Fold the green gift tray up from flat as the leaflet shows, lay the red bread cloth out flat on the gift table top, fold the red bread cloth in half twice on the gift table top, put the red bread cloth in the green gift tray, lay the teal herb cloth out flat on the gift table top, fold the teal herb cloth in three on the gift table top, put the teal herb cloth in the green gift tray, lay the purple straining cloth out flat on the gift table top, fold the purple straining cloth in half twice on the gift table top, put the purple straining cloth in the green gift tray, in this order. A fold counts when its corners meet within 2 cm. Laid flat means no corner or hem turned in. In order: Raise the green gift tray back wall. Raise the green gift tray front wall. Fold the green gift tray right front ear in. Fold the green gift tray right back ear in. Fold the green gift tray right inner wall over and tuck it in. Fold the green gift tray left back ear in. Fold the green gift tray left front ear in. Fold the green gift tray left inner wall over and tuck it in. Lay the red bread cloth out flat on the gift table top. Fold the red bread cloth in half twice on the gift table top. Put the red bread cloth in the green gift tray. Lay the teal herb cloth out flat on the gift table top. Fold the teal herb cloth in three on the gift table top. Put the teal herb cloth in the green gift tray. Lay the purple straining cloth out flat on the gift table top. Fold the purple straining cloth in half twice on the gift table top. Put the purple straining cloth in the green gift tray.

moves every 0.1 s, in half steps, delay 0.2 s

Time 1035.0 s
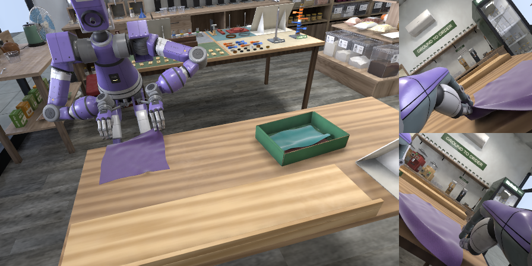C535 R386655480514577437517436425000t514541623i521554625m504554625r487555622e299646530 L441650483513580441482560578000t514459625i522449626m503450625r487453622e492599565

R500532504487500498500t500497500i500502500m500502500r500502500
R502532492486500496500t500493500i500507500m500507500r500507500
R502530492486500496500t500490500i500511500m500511500r500510500
R502522492t500485500i500516500m500516500r500511500
R502514492495500499500t500487500i500513500m500513500r500512500
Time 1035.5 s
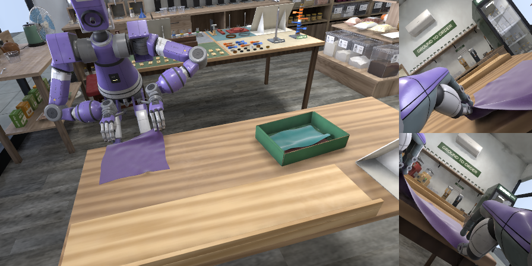C535 R386662483516569429516428433018t515530624i521563625m504563625r487564622e298648536 L441650483513580441482560578000t514459625i522449626m503450625r487453622e492598565

R503510489495500499500r500508500
R502508492
R501508495497500499500r500502500
R501510497
R500512500
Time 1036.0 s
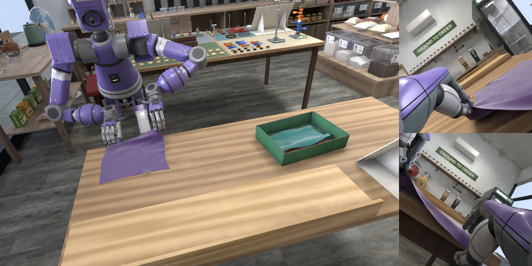C535 R386665481517565426515424437047t515516624i521578625m504578625r487578622e298648536 L441650483513580441482561578000t514459625i522449626m503450625r487453622e492598565

R500510500
R501504497
R502502492
R502502487
R501502490e502496487
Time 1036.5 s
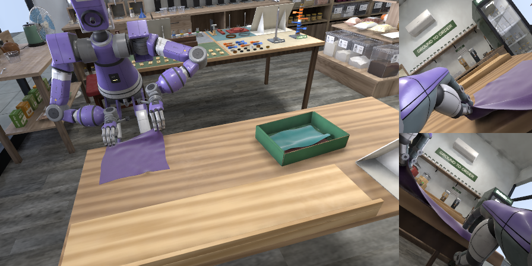C535 R386667480517564425515423437049t515515624i521579625m504579625r487579622e299648537 L441650483513580441482561578000t514459625i522449626m503450625r487453622e492598565

R501502495
Ri501499500m501499500
Rm501498500
hold
Rm500498500
R500502500 L500500500
